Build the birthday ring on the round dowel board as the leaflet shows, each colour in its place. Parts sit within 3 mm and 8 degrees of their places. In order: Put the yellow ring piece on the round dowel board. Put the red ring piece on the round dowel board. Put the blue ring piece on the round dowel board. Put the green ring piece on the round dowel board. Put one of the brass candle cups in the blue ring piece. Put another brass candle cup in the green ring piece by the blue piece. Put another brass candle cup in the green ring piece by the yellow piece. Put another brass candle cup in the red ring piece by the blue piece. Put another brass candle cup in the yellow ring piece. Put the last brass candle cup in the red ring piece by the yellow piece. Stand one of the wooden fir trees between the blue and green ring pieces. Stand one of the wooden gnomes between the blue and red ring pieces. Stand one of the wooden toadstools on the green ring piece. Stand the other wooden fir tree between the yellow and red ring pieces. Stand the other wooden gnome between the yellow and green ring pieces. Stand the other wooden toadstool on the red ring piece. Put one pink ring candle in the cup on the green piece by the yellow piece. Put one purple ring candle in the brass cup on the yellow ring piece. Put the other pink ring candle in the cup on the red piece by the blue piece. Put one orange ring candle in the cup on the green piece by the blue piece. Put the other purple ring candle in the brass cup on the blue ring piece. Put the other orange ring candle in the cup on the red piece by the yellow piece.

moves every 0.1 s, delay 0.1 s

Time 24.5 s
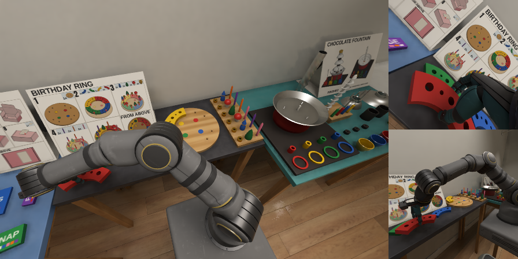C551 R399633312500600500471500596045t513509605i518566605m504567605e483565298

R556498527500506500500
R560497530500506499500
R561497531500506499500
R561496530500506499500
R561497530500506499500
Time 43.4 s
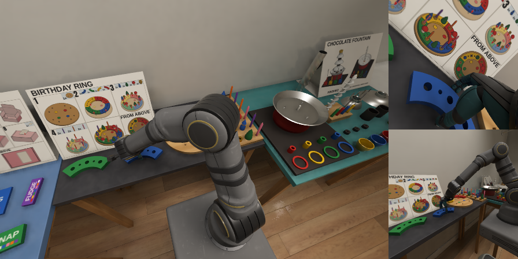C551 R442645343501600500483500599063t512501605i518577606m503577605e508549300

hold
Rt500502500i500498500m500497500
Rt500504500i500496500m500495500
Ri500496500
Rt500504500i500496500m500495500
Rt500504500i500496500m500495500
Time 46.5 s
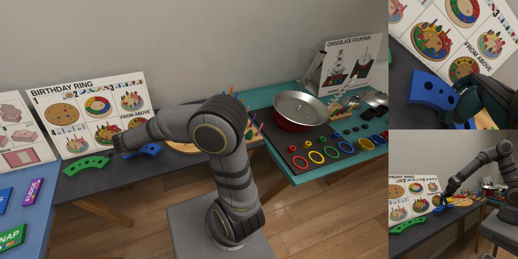C551 R442638343500600500483500599044t513510604i517567605m503567605e511547297

R520482506500514500500
R527489509500519500500
R531494510500522500500
R532497510500523500500
R532498510500524500500
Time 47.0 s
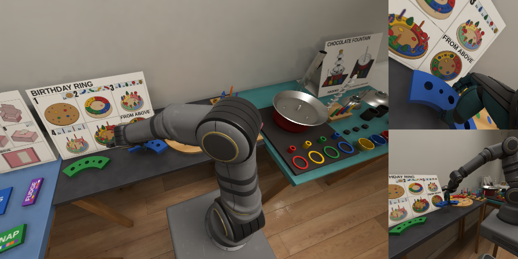C551 R452631346500600500507500600044t513510604i517567605m503567605e514544292

R532498510500523500500
R532499510500523500500
R531499510500523500500
R531500510500523500500
R531500509500523499500
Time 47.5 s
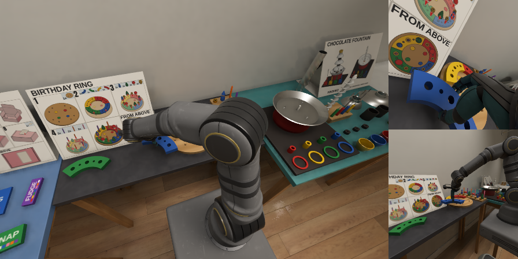C551 R465631350500600500540500592044t513510604i517567605m503567605e516544291

R531500509500523499500
R530500508499523500500
R528500508500523500500
R528500508500523500500
R527501507500523500500
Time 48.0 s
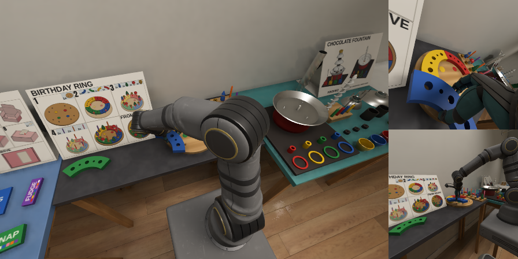C551 R478631353500600500569500573044t513510604i517567605m503567605e517544292

R527501507500523500500
R527501507500523500500
R527500508500523500500
R527500507500523500500
R527500508500523499500t500522497m501491499
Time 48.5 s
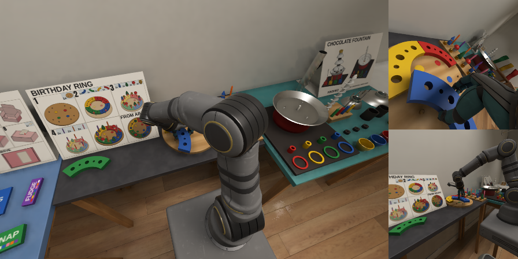C551 R489631356500600500589500545044t513510604i517567605m503567605e517545295

R527500508500523499500e505504513
R527500508500523500500
R526499508500523500500
R526500507500523500500
R527499508500523500500
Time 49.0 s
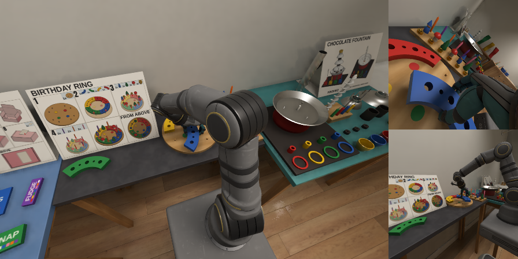C551 R500631359500600501599500512044t512509605i517566605m503566606e518547300

R527499508500523500500
R527499508500523500500
R527499508500523500500
R527501507500523500500
R527501507500522500500
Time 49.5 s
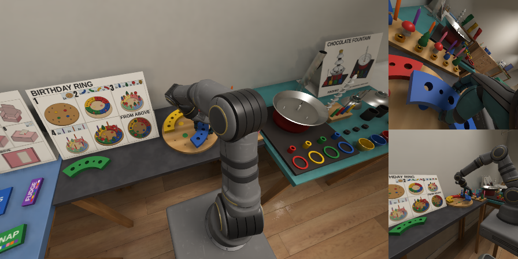C551 R510631362500600500598500481044t512509605i517566605m503566606e520549305

R525502507500520500500
R518504505500515500500
R510507503
R504506501
R501503501501501500500
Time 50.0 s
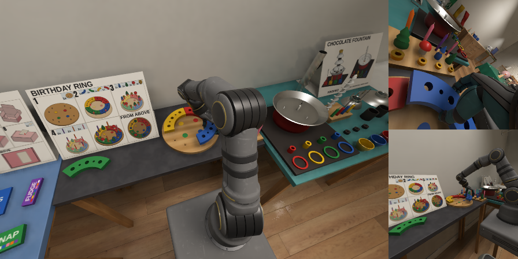C551 R519633364500600500590500456044t512509605i517566605m503566606e522551309

Rt502522496
hold
R500500500500500500500
hold
R500501498498501500500
R500502497496502501500
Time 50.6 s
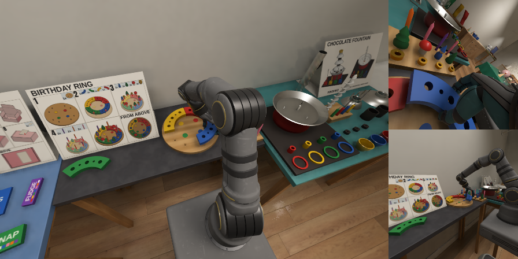C551 R519634365500600501589500455044t512509605i517566605m503566606e522551310

R500503497
R500504498
R500505499
R500506500
R500506501
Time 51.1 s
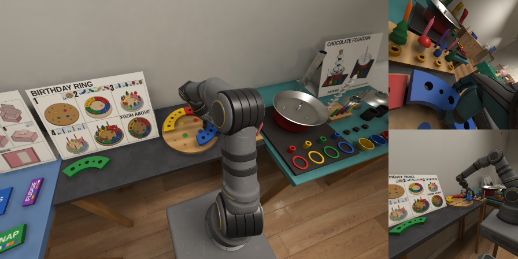C551 R519635363500600498589499454044t512509605i517566605m503566606e522552311

R500505502
hold
R500501501
hold
hold
R500500500
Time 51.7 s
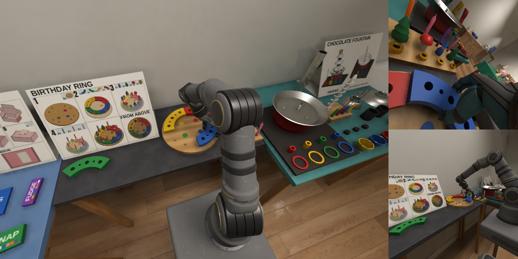C551 R519637364500600498589499454044t512509605i517566605m503566606e522553312

R500501501
R500502501
R500503501
R500504500
R500505499
R500506499t503522496m500491497
